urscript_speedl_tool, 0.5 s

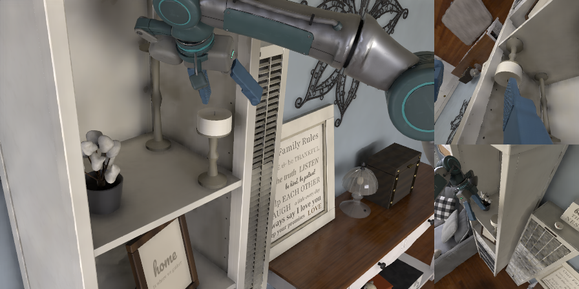R -8 309 839, 15 83 54, -96 0 27, 86. Camera 1960, 1 44 90, 100 -3 0

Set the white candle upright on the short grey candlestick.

speedl(in_tool([0.003, -0.006, -0.009, 0.00, -0.01, 0.01]), a=5)
rq_move(11)
